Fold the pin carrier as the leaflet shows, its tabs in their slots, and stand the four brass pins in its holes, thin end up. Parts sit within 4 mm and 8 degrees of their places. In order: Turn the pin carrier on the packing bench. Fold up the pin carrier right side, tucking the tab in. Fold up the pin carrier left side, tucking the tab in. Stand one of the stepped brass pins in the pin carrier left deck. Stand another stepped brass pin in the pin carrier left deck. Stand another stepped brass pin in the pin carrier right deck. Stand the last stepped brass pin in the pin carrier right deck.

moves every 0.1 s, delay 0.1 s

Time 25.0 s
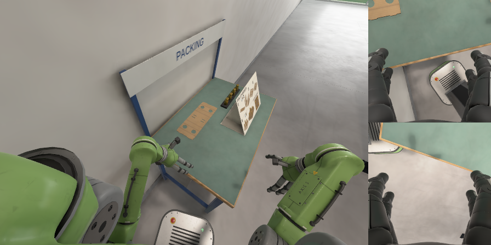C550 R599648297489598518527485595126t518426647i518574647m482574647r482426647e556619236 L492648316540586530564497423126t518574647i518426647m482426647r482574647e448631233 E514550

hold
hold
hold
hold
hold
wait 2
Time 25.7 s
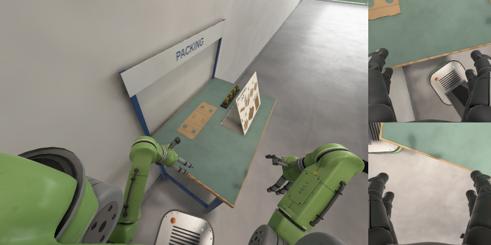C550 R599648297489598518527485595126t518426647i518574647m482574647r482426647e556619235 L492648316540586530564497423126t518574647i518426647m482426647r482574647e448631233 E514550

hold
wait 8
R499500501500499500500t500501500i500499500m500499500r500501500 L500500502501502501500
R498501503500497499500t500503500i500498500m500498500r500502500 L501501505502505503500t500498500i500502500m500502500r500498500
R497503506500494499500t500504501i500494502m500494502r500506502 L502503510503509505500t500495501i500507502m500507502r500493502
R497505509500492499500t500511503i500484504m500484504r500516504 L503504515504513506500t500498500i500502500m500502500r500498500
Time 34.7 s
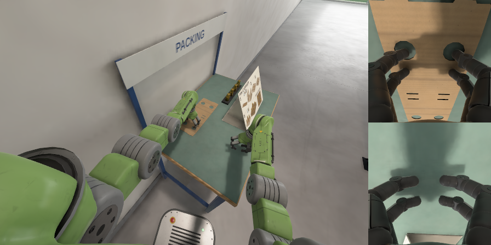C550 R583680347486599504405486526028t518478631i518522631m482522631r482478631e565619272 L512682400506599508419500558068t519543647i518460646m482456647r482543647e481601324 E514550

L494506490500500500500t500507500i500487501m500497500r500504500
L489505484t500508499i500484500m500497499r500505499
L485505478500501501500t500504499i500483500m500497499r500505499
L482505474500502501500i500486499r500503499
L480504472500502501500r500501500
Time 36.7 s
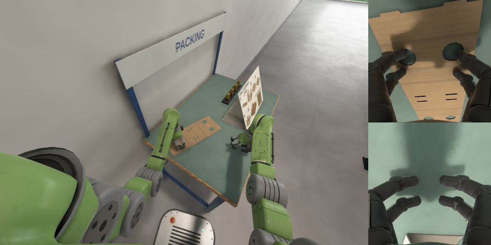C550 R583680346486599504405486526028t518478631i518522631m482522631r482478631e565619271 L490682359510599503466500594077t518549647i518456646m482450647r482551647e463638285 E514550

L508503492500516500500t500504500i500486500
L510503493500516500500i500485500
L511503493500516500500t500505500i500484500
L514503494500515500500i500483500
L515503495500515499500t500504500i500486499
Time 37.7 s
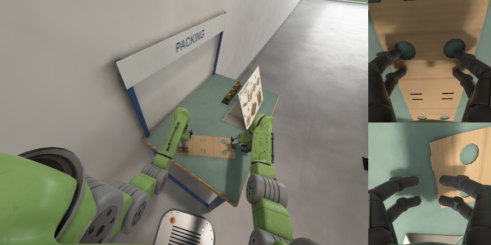C550 R583680347486599504405486526028t518478631i518522631m482522631r482478631e565619272 L504682357509600497522500597085t519547647i518446647m482450647r482550647e470636289 E514550

L515503498500510499500t499510499i500493499
L510503498500506499500t500504500i500497499m500503500r500497500
L505503497500503499500t500499500i500506500m500505500r500495500
L502503497i500505500
Li500506500
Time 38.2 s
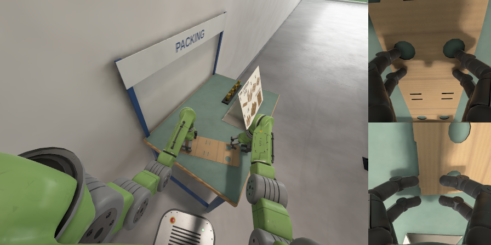C550 R583680346486599504405486526028t518478631i518522631m482522631r482478631e565619271 L509682357509600496534500594084t519547646i518446646m482452647r482548646e472635290 E514550

Lt500498500
Li500506500
Li500507500
L500503498500501500500
Li500507501
Lt499491500i500517500m500517499r500483499
Lt499480498i500532497m500532495r500468495
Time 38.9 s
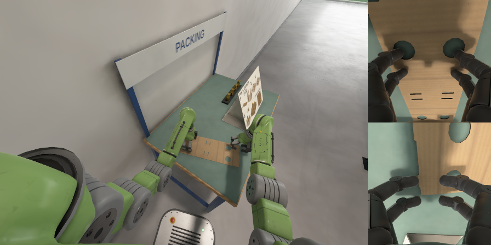C550 R583680346486599504405486526028t518478631i518522631m482522631r482478631e565619271 L509682357509599496535500594077t519544646i518451646m482455646r482545646e472635290 E514550

Lt500474495i500541492m500539491r500461491
Lt500485497i500526496m500518496r500482496
Lt500515502i500481503m500476504r500524504
Lt500521502i500473503
Lt500524502i500471502
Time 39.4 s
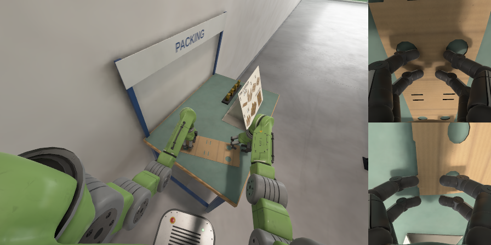C550 R583680346486599504405486526028t518478631i518522631m482522631r482478631e565619271 L510682357509600497535500594053t518538646i518469646m482468646r482533646e472635290 E514550

Li500475500m500486500
Lt500500501i500481500m500491500r500505500
L499499499t500495500i500486500m500493500r500505500
Lt500494500i500492500m500495500
Li500496500m500501500
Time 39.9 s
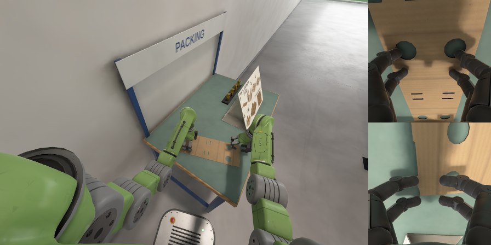C550 R583680346486599504405486526028t518478631i518522631m482522631r482478631e565618271 L510682357509599496535500594084t518545647i518445646m482453647r482545647e472635290 E514550

L499500499i500501500r500499500
Li500503500m500503500
L499500498i500505500m500502500
L498503498501500500500i500509500
L498504498i500508500r500498500
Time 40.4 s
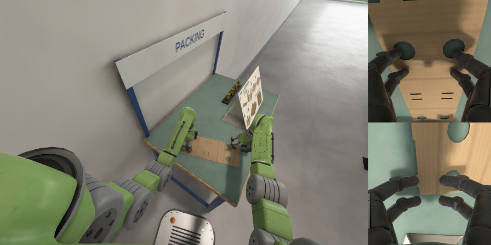C550 R583680346486599504405486526028t518478631i518522631m482522631r482478631e565619271 L510682357510599497535500594081t518544646i518447646m482455646r482545646e471635290 E514550

Li500509501
Li500510501
L499504499i500511501r500497500
Li500513501
L499503499i500514501r500496501
L499498499i500515501m500500501
L499490499i500516501
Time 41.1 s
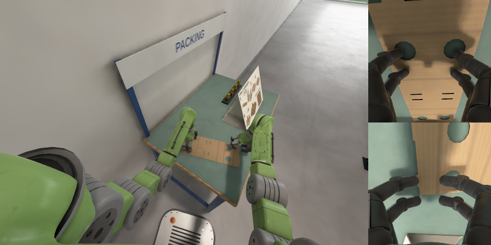C550 R583680347486599504405486526028t518478631i518522631m482522631r482478631e565619272 L509682357509600496535500594076t518544646i518452646m482456646r482545647e472635290 E514550

L499480499i500509500r500498500
R499498498 L500476499t500501500i500496500m500499500r500502500
R499497496 L501484498i500492499
R499496495 L503493497t500503500i500489499m500497499r500505499
R500495493 L505497497500499501500t500503500i500492500r500504500
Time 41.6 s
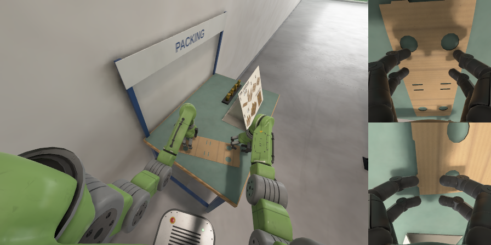C550 R583679346486599504405486526028t518478631i518522631m482522631r482478631e565619270 L510674356509600497535499594070t518545646i518459647m482455647r482544647e472633290 E514550

R500493491 L506496498501498502500t500503500m500497500r500504500
R499492490 L507495498501498502500t500504500i500495500m500496500r500504500
R499492489500501500500 L508495497501499502500i500497500
R499492489 L508495497500499502500t500505500i500495500m500495500r500505500
R499492489 L508495496500498502500t500503500i500497500m500497500r500503500
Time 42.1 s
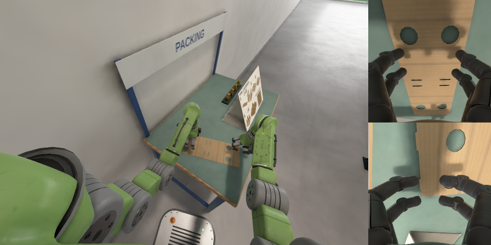C550 R583675341486599504405486527028t518478631i518522631m482522631r482478631e564619265 L514672355506600499533499595083t518550647i518451647m482450647r482549647e475631291 E514550

R500491490 L508495497501498502500t500505500i500494500m500495500r500506500
R500492490 L508495497501498502500t500502500i500498500m500498500r500502500
R499495491 L508495497501499502500t500506500i500494500m500494500r500506500
R499499492 L507497497501499502500t500502500i500498500m500498500r500502500
R499503494 L506501498501498502500t500506500i500494500m500494500r500506500
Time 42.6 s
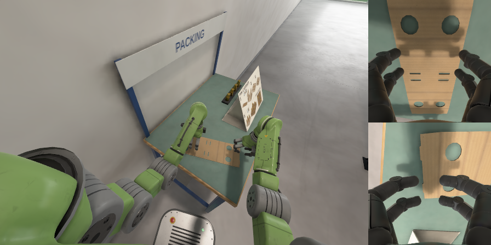C550 R583672336486599504405486527028t518478631i518522631m482522631r482478631e563619261 L518670354502600500530500595096t518556647i518445647m482444647r482555647e478630291 E514550

R499505497500501500500 L504504498
R499505499 L501506499i500496500m500496500
R499504500 L499506499
L499503499500500500500
hold
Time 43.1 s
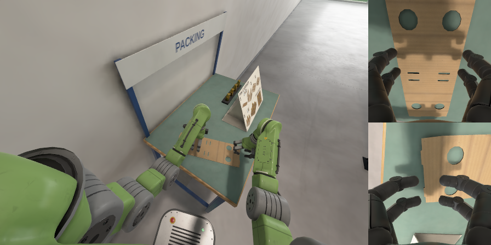C550 R583675335486599504405486528028t518478631i518522631m482522631r482478631e563620261 L520673353500600500528500596105t518561647i518440647m482440647r482560647e479630291 E514550

hold
R500501498 L500507499
R500503499 L500514499
R500505499 L500517498
R500507499500499500500 L500516498
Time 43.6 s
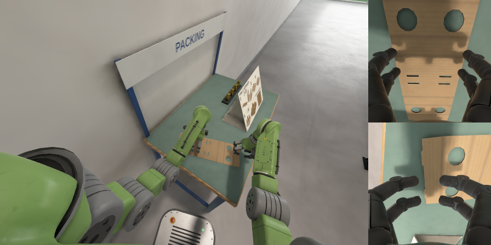C550 R583676335486599504405486528028t518478631i518522631m482522631r482478631e563621261 L520677354500600500528500596105t518561647i518440647m482440647r482560647e479632290 E514550

R500509499 L500514499500499500500
R500509499 L499512499
R500506499 L499510499
R500503499 L499511498r500501500
R499502500 L498512497r500502500
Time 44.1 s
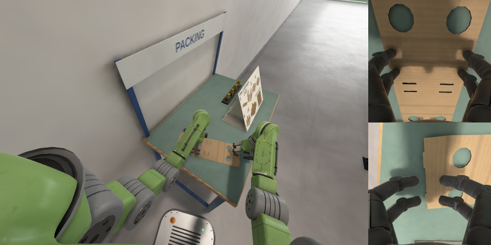C550 R583680335486599504405486527028t518478631i518522631m482522631r482478631e563622262 L521682354500600501527499596106t518561647i518438646m482438646r482559647e479633291 E514550

hold
Lr500503500
hold
Li500502501
Lm500502501r500504500
hold
R500500501 Li500503501r500505500
Lm500503501
hold
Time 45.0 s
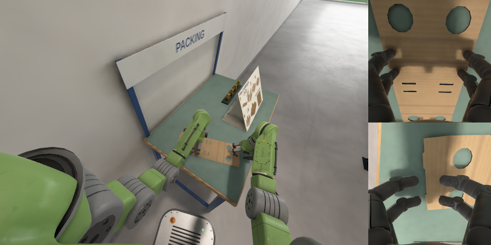C550 R583681336486599504405486527028t518478631i518522631m482522631r482478631e563622262 L521682355501600500527499596107t518561647i518438646m482438646r482559647e479633291 E514550

Lr500506499
Li500503501
R499506501499500499500 Lm500503501
R497516501499500498500 L498512497500500501500i500504502r500506500
R494519502499500498500
R493512502500500498500
R493505502500501498500
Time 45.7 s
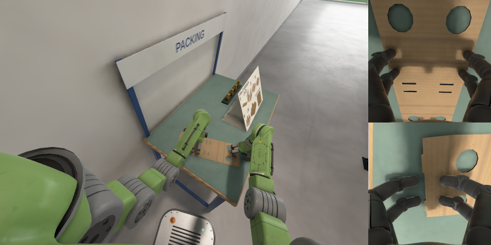C550 R582686337489599503405488527028t518478631i518522631m482522631r482478631e562624263 L521682355500600500528500596106t518561647i518438646m482439646r482561647e479632292 E514550

R492503502 L498512497m500504501
R494501502501500503500
R497499501502500510500 Li500504501
R498497500504500514500t500501500
R499495500504500515500
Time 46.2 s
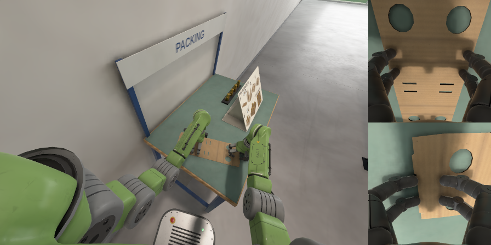C550 R580686338482598505406481528030t518476631i518522631m482522631r482476631e564625263 L521682355500600500528500596106t518561647i518439647m482439646r482562647e479632292 E514550

R498493500503500513500t500502499
R497492501502500508500t500503499 Lr500504499
R496492501502500505500r500503499 Li500505501
R494492502t500504498
R492494502500500500500t500505498 Lr500503500
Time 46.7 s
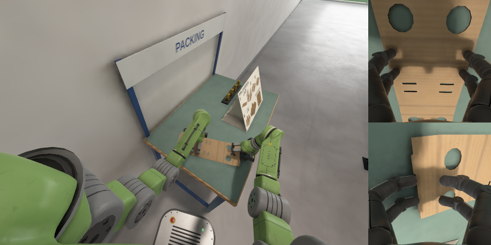C550 R579682338466594510410465526031t518475632i518522631m482522631r482475631e566624263 L520682355500600500528500596106t518561647i518439646m482439646r482562646e479632292 E514550

R489495503499500499500r500504498 Li500505502m500504502
R487496504499500499500t500507498r500505498 Lr500502500
R486497504499500499500t500506498i500499500m500499500r500504498
R490498502499500499500i500496498m500496498r500507497 Lr500501500
R498499499499500498500t500508498i500494498m500494498r500509497
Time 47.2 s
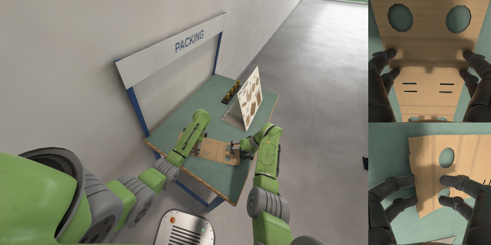C550 R577679339470595509409469526034t518471632i518522631m482522631r482472631e564623263 L520682355500600500528500596106t518561647i518439647m482439647r482563646e478632292 E514550

R505504498498500495500 Li500506501r500500501
R508510497497500492500 Lr500500501
R507514497497500490500t500504499 Lr500499501
R504516498497500490500t500499501i500506502m500506502r500498502
R499514501498500493500r500497502
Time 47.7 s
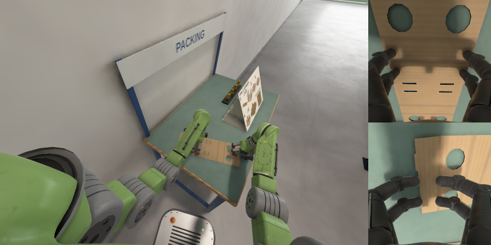C550 R581684337482598505405482527020t518480630i518516629m482516629r482481629e563624263 L521682355500600500528500596106t518561647i518438647m482439647r482563646e479632292 E514550

R494508502500500498500 Li500507501m500505501r500498501
R494502502502501504500
R496497501503500509500
R497495501503500511500 Lm500505501r500497501
R497493501502500510500 Li500507501
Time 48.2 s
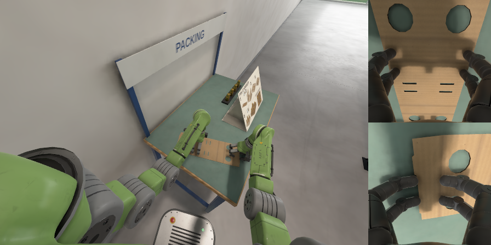C550 R579685337478597506406477527030t518476631i518522631m482522631r482476631e564625263 L521682355500600500528500596106t518561647i518439646m482439647r482563646e479632292 E514550

R495493502t500502499 Lr500496501
R493494502500500500500t500503498 Li500508501
R490497503499500495500t500504498r500504499 Lr500495501
R488500504497500491500t500506498
R487505503496500487500t500508497r500507498
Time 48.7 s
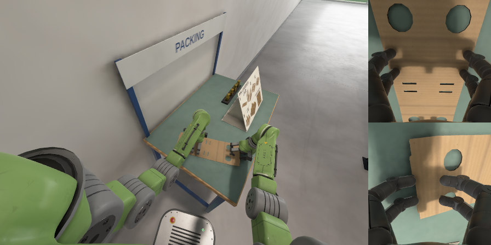C550 R578683338478597507407477527035t518472632i518522631m482522631r482472632e562624263 L520682355500600500528500596106t518561647i518439646m482439646r482563646e478632292 E514550

R487509503495500485500t500510496r500509497e486499502 Lr500494501
R488510503495500484500t500512495r500511496e486499504
R488508503495500483500t500514495r500513496e486500505 Li500507502m500506502r500493501
R488505503495500485500t500516494r500514495e487500505
R486503503496500488500t500517493r500515494e489499506 Lr500493502
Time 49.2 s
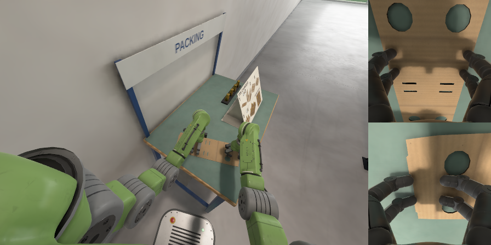C550 R577687339505600499404505528036t518469633i518522630m482522630r482470633e557625264 L520683355500600500528500596105t519561647i518440646m482439646r482563646e478633292 E514550

R485503503497500490500t500519492r500517493e490499505
R483503504497500491500t500521490r500519492 Lr500492502
R480502505497500493500t500523489i500503503m500503503r500521491
R483502504497500494500t500514492i500504503m500504503r500511494
R489502502t500494503i500505503m500505503r500495502 Li500505501r500492502
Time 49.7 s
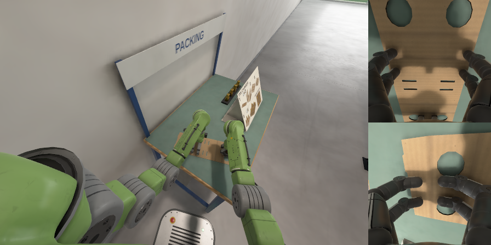C550 R572686340524597493407525527015t518489625i518519629m482520629r482487626e552623268 L521683355500600500528500596105t519561647i518440647m482439647r482562646e479632292 E514550

R491503501t500489506i500506503m500506503r500491504 Lm500506501
R490503502500500502500t500490505r500491504
R489503502502500507500m500506502 Li500505502
R490503502503500511500t500498501i500506502m500506502
R491503502503500514500t500499501 Lr500492502
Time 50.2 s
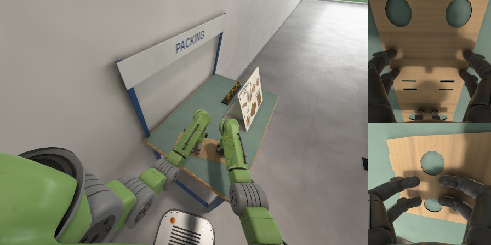C550 R567686341518598495406519527027t518479630i518522631m482522631r482478630e552624268 L521683355500600500528500596105t519561647i518440646m482439647r482561646e479632292 E514550

R494503501504500515500i500505502 Lm500507501
R497502501504500514500
R498502500503500510500i500502501
R499502500502500506500i500501501m500500501
R500498500500501501500i500500501m500499500
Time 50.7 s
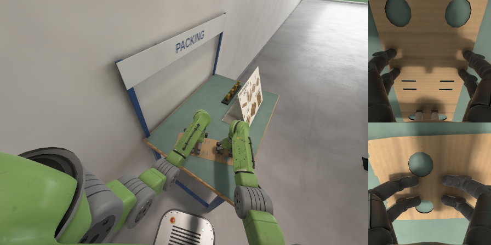C550 R564687342496600501404496527032t518478631i518526632m482526632r482478630e555626265 L521683355500600500528500596106t519561647i518439647m482440647r482561647e479632292 E514550

R501491500499501496500i500499500m500498499
R501484500499500495500t500497500i500500499m500500499r500497501
R502481499499500497500i500500498m500500499 Lm500505501
R503479499500500500500t500494500i500503498m500504499r500494500
R503479499500500504500i500503499
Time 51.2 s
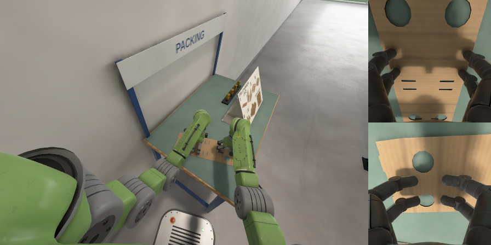C550 R565680341500600501404500528034t518475631i518526631m482525631r482476631e555623265 L521683355500600500528500596106t519561647i518439647m482440647r482561647e479632291 E514550

R503483500500500505500 Li500506501
hold
hold
Li500505501
Lm500504501
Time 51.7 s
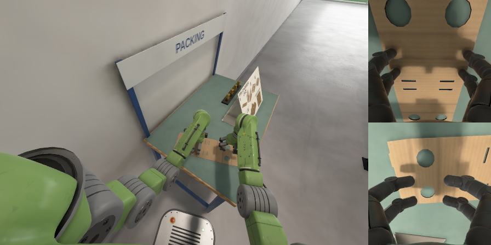C550 R566674341495600501404495528041t518472631i518528631m482529631r482471630e556621265 L521683355500600500528500596106t519561647i518439646m482440646r482561647e479632291 E514550

R500500500
R501500500t500501500i500499500m500498500r500501500
R507501498501500501500 L498513496r500493501
R514501496501499502500t500504500i500497500m500497500r500503500 L498514496
R524502494501499503500t500503499i500497499m500498499r500502499
R530504493502499505500t500507498i500491497m500492497r500509497 Lr500494502
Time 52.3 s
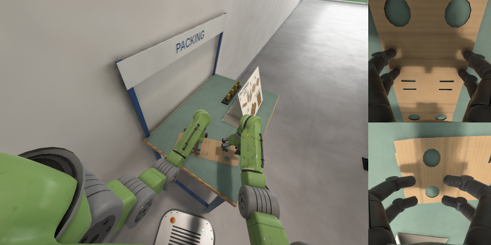C550 R572675340492600502404492527036t518474631i518526630m482526630r482473630e559621264 L521683355500600500528500596106t519561647i518439646m482439646r482560646e480632292 E514550

R528510493502500505500t500503500i500496500m500496500r500504500 Li500506502m500504502
R522515495501500503500t500503499i500493498m500493498r500507498
R513518498t500498501i500501502m500501502r500500502
R504519500t500500499i500496499m500496499r500504499
R498519500500500499500t500499501i500503502m500502502r500498502
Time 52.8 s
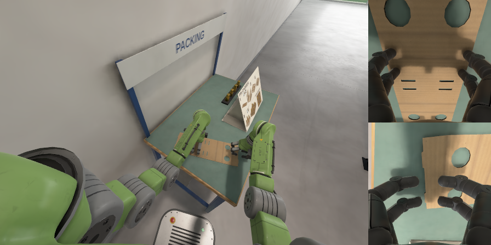C550 R581683337487599504405486526027t518477630i518520630m482521630r482479630e563624263 L521683355500600500528500596106t519561647i518438647m482439647r482560647e479632292 E514550

R496516501500500498500i500502501 Lr500495501
R494511502500500497500t500500501 Li500507501
R492506502 Lm500504501
R493503502500500499500m500501500
R494503501
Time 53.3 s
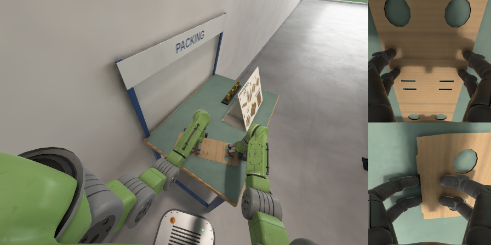C550 R579687338490599504404490526029t518477630i518522631m482522631r482478630e561626263 L521683355501600500528500596106t519561647i518439646m482440647r482560646e479632292 E514550

R495502501 Lr500495502
Re499496500 Le498506494
R498503500
hold
R498503500499500502500t500502501 Li500507502
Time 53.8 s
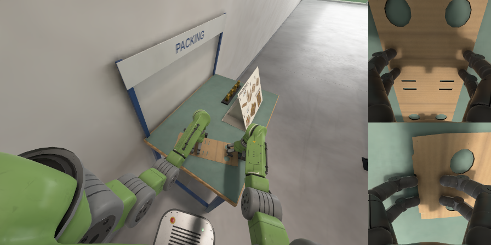C550 R578687339491600504404490526030t518476630i518522631m482522631r482477631e561625263 L521683355501600500528500596106t519561647i518439646m482440647r482561647e479633292 E514550

R498502500501500507500 Lm500503501r500495501
R498500500503500513500
R498500500504500516500r500502500
R498500500504500516500t500503500
R497499500503500511500 Lm500502501
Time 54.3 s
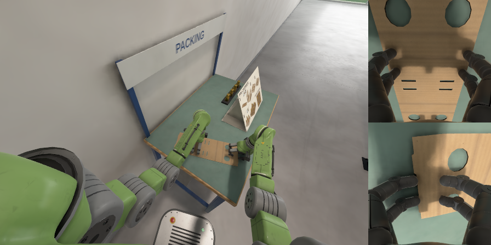C550 R578686339474596508407472525030t518476631i518522631m482522631r482476631e564625264 L521683356500600500528500596106t519561647i518439647m482440647r482561647e479633292 E514550

R497500500501500506500r500503499
R496499500t500504499
R495497501
R494495501t500505499
R494494501t500505498r500504498 Lr500496501
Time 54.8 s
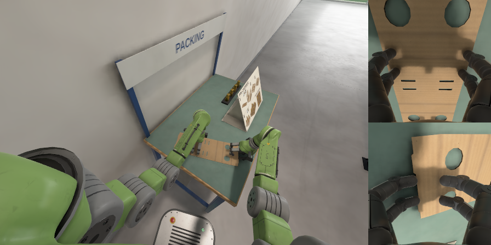C550 R577684339467594510409466525031t518475632i518522631m482522631r482476632e565624263 L521683355500600500528500596106t519561647i518439647m482439647r482560646e479633292 E514550

R494496501t500506498r500505498
hold
Rt500507498r500505498 Lr500497502
Rt500507497r500506498
hold
R493499501t500508497r500506498 Lm500502501
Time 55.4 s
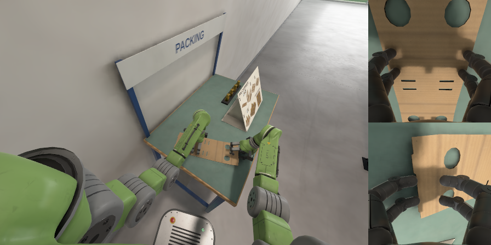C550 R577683339467594510409466525030t518476631i518522631m482522631r482476631e565624263 L521683356500600500528500596106t519561647i518439647m482439647r482560647e479633292 E514550

R491497502r500506498
R489496502
R487496503500500500500t500508497 Li500508501
R485498503499500499500t500509497r500507498
R484499503499500499500 Lr500497501
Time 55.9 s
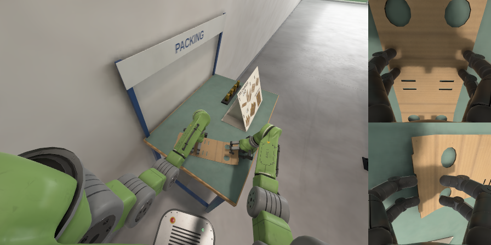C550 R576680340469594510409467525031t518475631i518522631m482522631r482476631e564624264 L520683356500600500528500596106t519561647i518439647m482440647r482560647e478633292 E514550

R483500503499500500500t500510497 Li500507501
R490499503499500498500t500502500r500502500 Lm500501501
R496498502t500495502r500497501
R500499500t500494502r500496501 Lr500498500
R506499499t500495502r500496501
